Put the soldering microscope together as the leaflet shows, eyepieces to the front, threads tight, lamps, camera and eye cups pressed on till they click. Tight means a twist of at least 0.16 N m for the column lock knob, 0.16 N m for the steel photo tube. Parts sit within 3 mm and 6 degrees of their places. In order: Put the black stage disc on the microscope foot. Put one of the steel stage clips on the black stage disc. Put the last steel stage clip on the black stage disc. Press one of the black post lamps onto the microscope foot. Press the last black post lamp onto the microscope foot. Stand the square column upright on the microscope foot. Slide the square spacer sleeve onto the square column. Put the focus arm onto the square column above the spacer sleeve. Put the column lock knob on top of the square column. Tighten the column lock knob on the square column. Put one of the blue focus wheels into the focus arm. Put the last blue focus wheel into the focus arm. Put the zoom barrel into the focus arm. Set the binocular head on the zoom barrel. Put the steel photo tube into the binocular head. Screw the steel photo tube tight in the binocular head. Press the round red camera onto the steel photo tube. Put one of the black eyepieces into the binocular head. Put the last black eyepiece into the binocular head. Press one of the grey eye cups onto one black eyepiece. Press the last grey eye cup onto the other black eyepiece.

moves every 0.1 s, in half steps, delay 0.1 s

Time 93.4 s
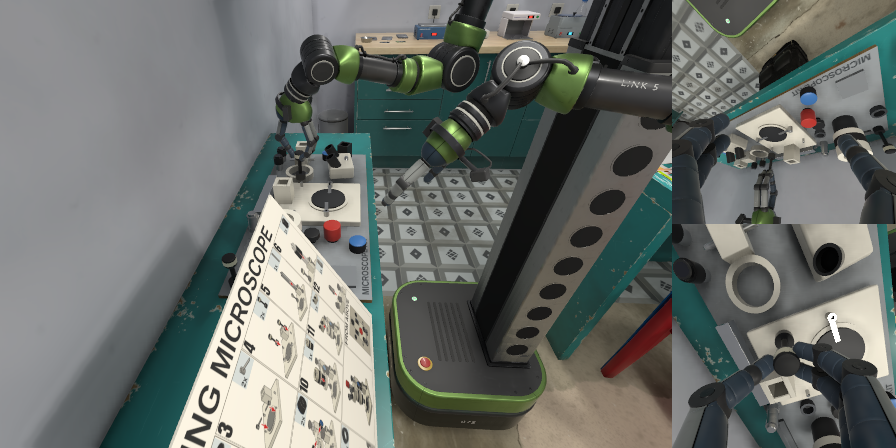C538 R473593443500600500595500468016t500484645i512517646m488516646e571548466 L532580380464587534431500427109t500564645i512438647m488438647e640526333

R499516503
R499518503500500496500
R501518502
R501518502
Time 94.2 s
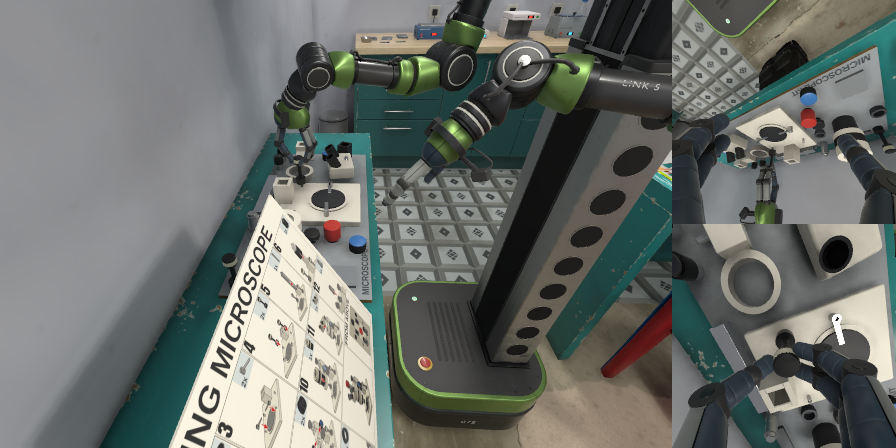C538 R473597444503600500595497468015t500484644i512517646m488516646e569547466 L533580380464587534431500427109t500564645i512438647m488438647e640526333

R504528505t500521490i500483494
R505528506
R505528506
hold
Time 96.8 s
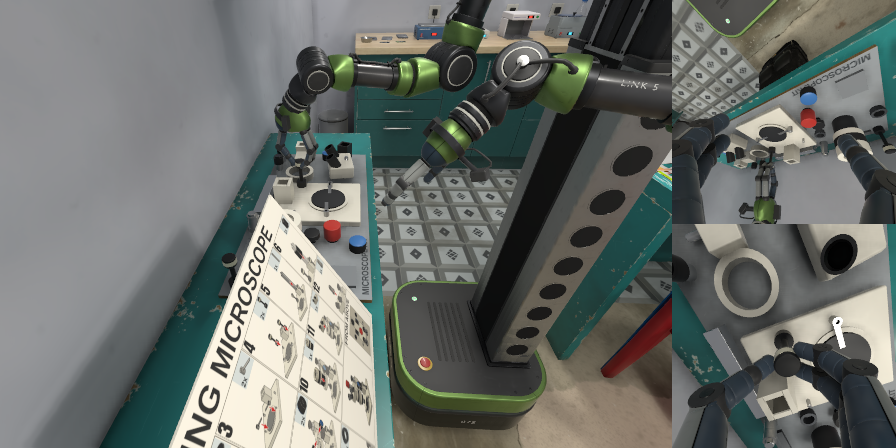C538 R473599444504600498595495468016t500484644i512518646m488516646e570547466 L532580380464587534431500427109t500564645i512438647m488438647e640526333

hold
R504506503t500517493i500485495m500487495
Rt500519492i500483494m500485494
Rt500521490i500482493m500483493
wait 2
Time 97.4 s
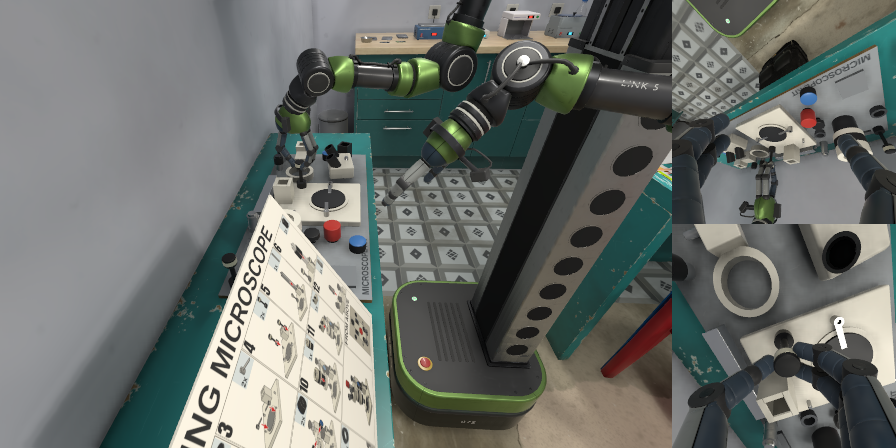C538 R473600444504600498595496468015t500484644i512517646m488516646e570547466 L532580380464587534431500427109t500564645i512438647m488438647e640526333

R504502503t500511496i500491497m500491497 L488500499498500501500t500491500i500507500m500508500
Rt500499500i500499500m500499500 L474504497496498500500t500488500i500511500m500511500
R504500503t500498500i500501500m500501500 L446508493490494498500t500488500i500511500m500511500
Rt500498500i500503500m500503500 L419510488487492495500t500488500i500511500m500511500
Rt500497500i500504500m500504500 L394512482484492490500t500488500i500511500m500511500
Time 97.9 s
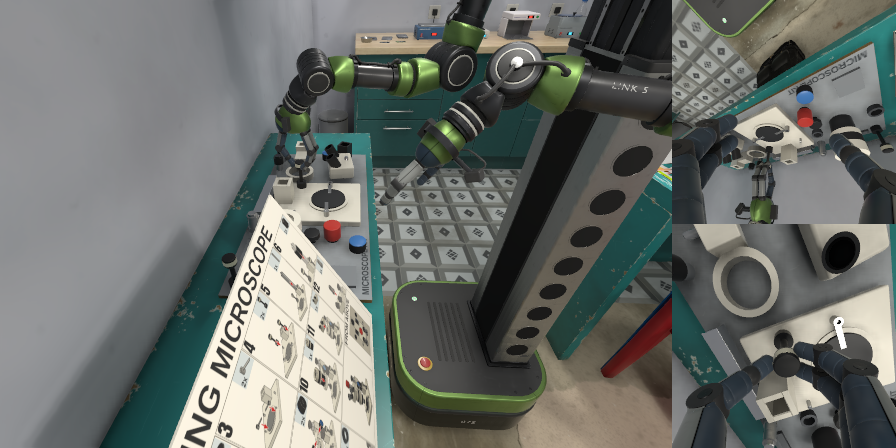C538 R473600444504600498595495468018t500482644i512518646m488517646e570547466 L529581380464587532432499427089t500553645i512447647m488447647e639529337

Rt500492500i500508500m500509500 L376512477483492488500t500488500i500511500m500511500
R501492502t500481500i500516500m500517500 L369512472482492486500t500488500i500511500m500512500
R503480501t500476501i500522500m500523500 L367512468482494486500t500488500i500512500m500512500
R507460505496502502500t500474501i500526500m500526500 L366510466484494485500t500489500i500512500m500512500
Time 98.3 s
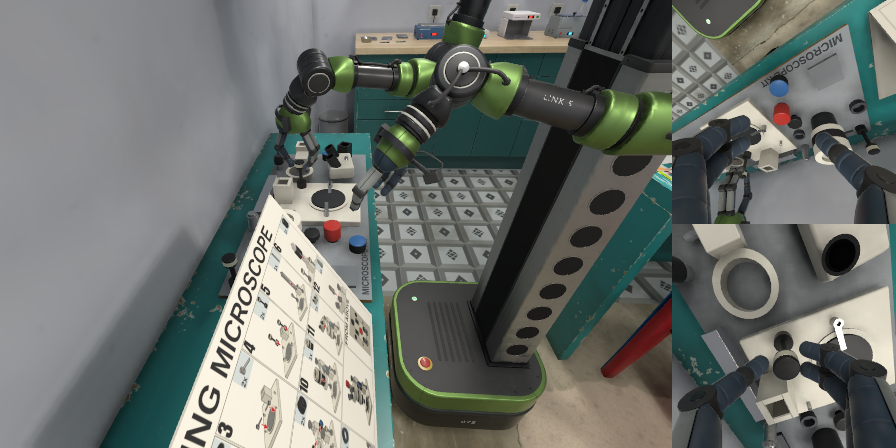C538 R473600445504600498595495468036t500473645i512526646m488526646e570547466 L511583376468592523435496424062t500539646i512460647m488460647e623542352

R518444516493504503500t500474501i500528500m500528500 L365508463483494484500t500495500i500506500m500505500
R536434538487506506500t500480500i500521500m500522500 L364506461485496483500t500496500i500506500m500506500
R552430562484510508500 L364504461484496481500t500497499i500503499m500503499
R567434581482512509500 L366504460486498480500t500494499i500505499m500505499
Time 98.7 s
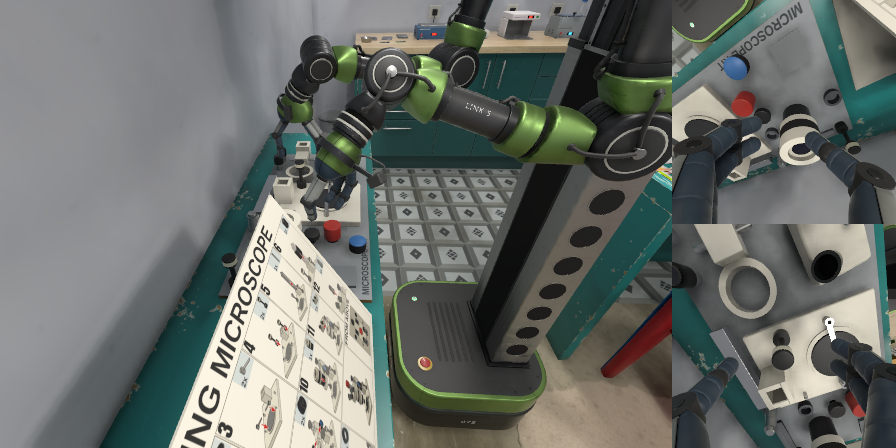C538 R475593447502600495594496467099t500441646i512558647m488558647e573548468 L490585370475596514437496422043t500530646i512470647m488470647e598550361

R577438592482512509500t500498500 L367504462486498480500t500498500i500502500m500502500
R586444596482512509500 L373508461488498479500t500496499i500504499m500503499
R591446598484514508500i500501500 L379514465489498481500t500502500i500500501m500500501
R593446597485514510500 L394518468490498483500i500499500m500499500
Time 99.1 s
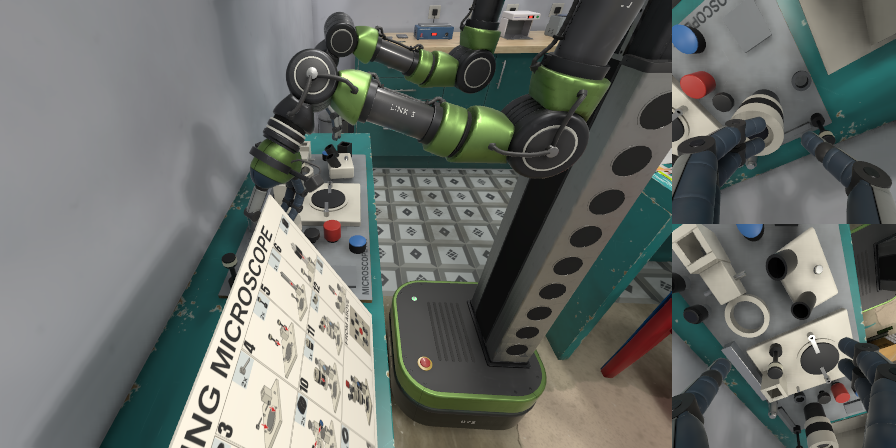C538 R486583460497599484592497461109t500436646i512562647m488563647e587550473 L468587364487599507437497422034t500526645i512474646m488474646e571549365

R591444598485516510500 L410522474490500485500t500503501
R590446592486516509500 L430522478492500488500
R588448587488514508500 L446522484493500490500
R579454573491514509500 L461518488
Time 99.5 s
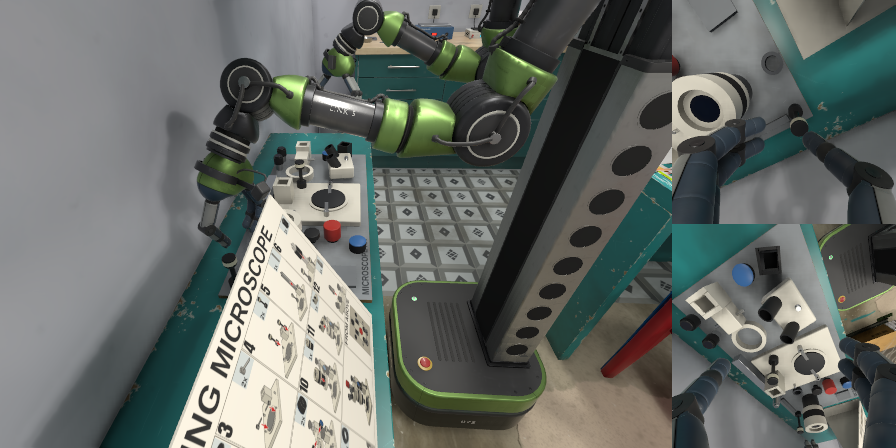C538 R500574475490597476589498454110t500436646i512563647m488563647e602550472 L453591360496600502438499422037t500528645i512473647m488473646e552544366

R570460564493512508500 L474514492498500496500
R559466549494510507500 L487508495499500498500
R549472539495508504500
R535480528497506504500
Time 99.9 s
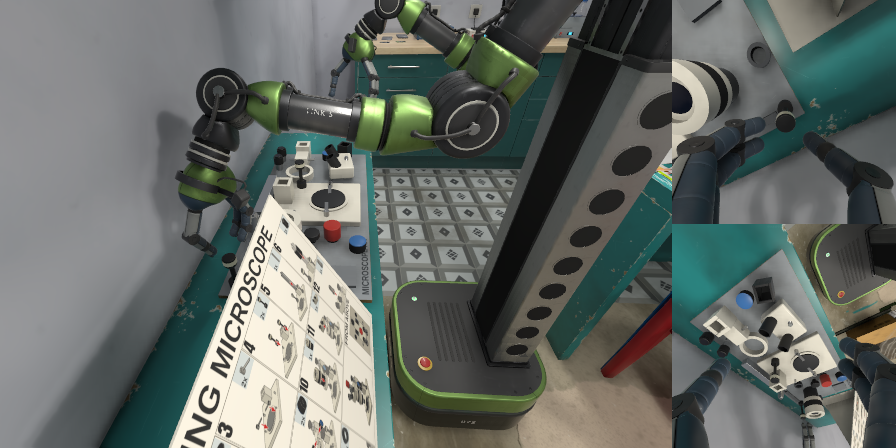C538 R511568486484595472585500448110t500436646i512563647m488563647e611548467 L448593358500600500438500422038t500528645i512473646m488473646e545542366

R524486517
R514492511498504501500
hold
hold
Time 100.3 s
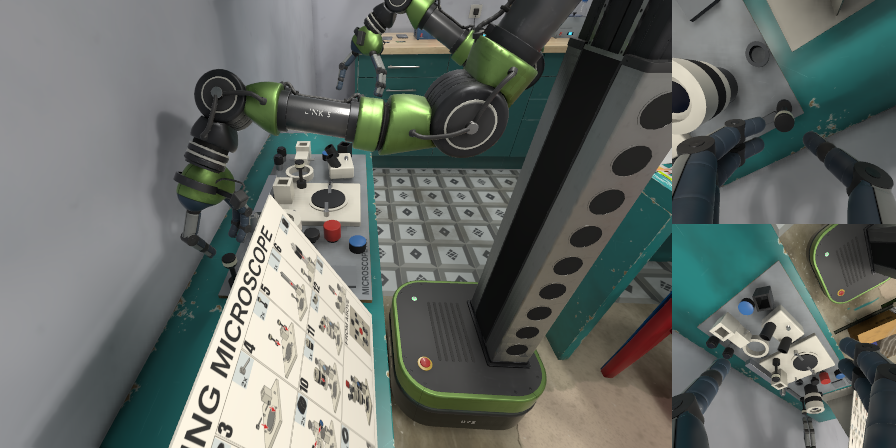C538 R516565490481594471584500446110t500436646i512563647m488563647e613548464 L447593358500600500438500422038t500528645i512473646m488473646e545541366

hold
hold
L502510499
L502522499
L501536497
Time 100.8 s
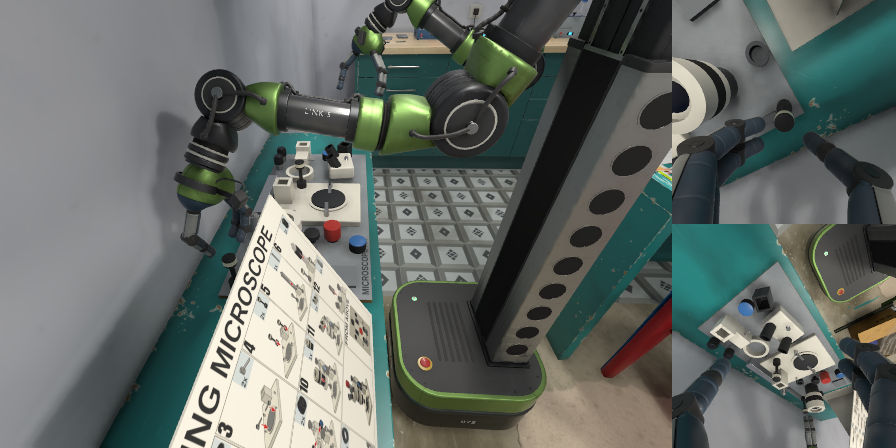C538 R516565490481594471583500445110t500436646i512563647m488563647e613548464 L447594358500600500438500422038t500528645i512473646m488473646e545541366

L501544497
L502542499
L502538499
L502528499
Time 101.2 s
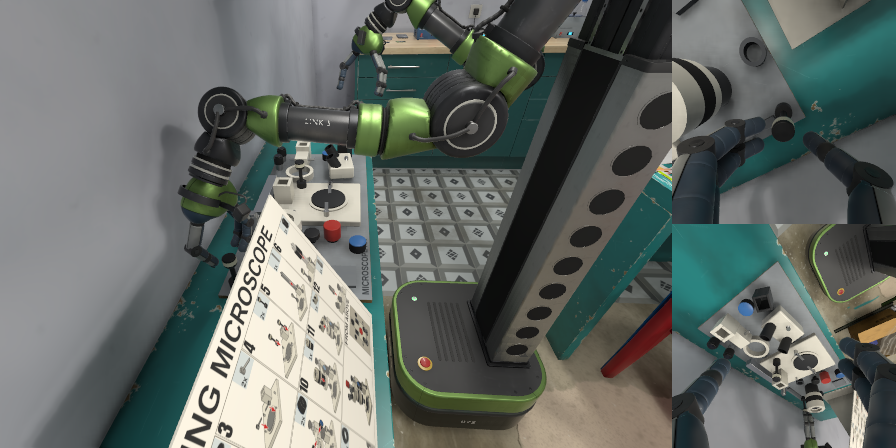C538 R516565490481594471583500445110t500436646i512563647m488563647e613548464 L447600358500600500438500422038t500528645i512473646m488473646e544541366

L502518499
L502510499
hold
hold
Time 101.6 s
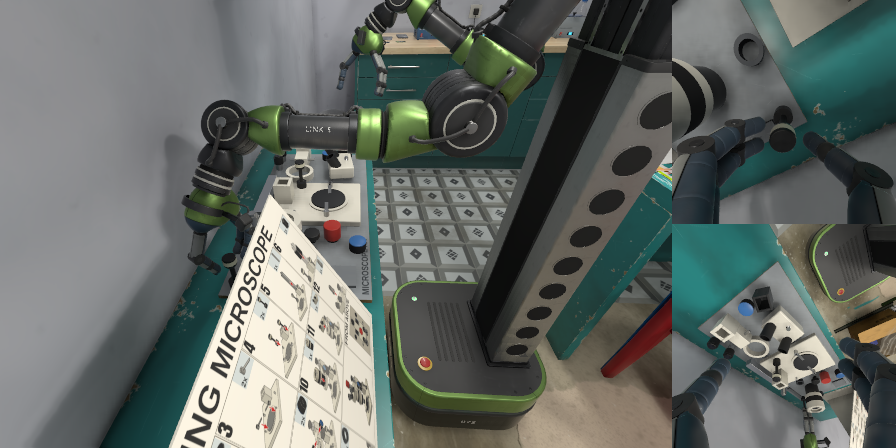C538 R516565490481594471583500445110t500436646i512563647m488563647e613548464 L447604358500600500438500422038t500528645i512473646m488473646e544541366

hold
Lt500496500i500504500m500504500
Lt500488500i500512500m500511500
Lt500488500m500511500
Lt500488500i500512500m500512500
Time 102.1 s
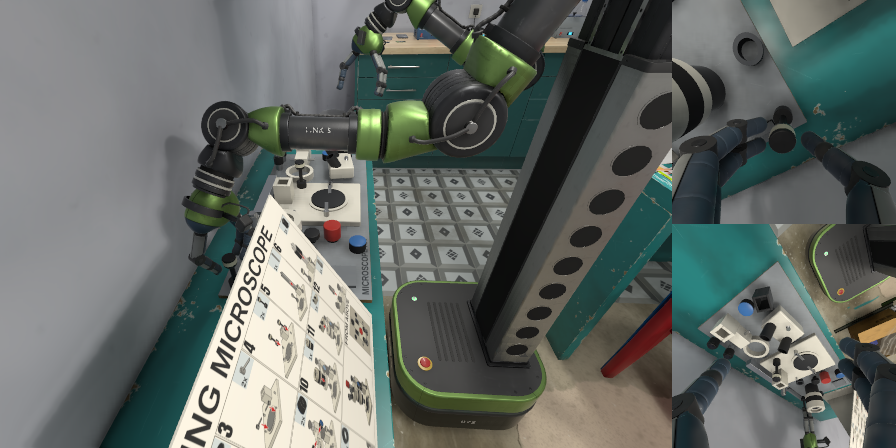C538 R516565490481594471583500445110t500436646i512563647m488563647e613548464 L447604358500600500438500422030t500524646i512477647m488477646e544541366

Lt500498499i500502499m500501499
Lt500490495i500507497m500506497
Lt500481490i500514493m500512494
Lt500478489i500517493m500516494
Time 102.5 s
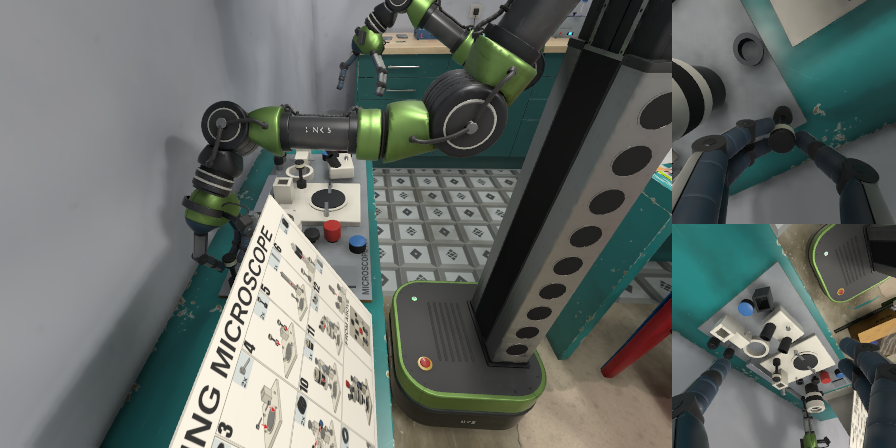C538 R516565490481594471583500445110t500436646i512563647m488563647e613548464 L447604358500600500438500422018t500517645i512482647m488483646e544541366

L502496499t500483492i500515494m500514495
L502488499t500487495i500513495m500512496
L503474501
L503452512
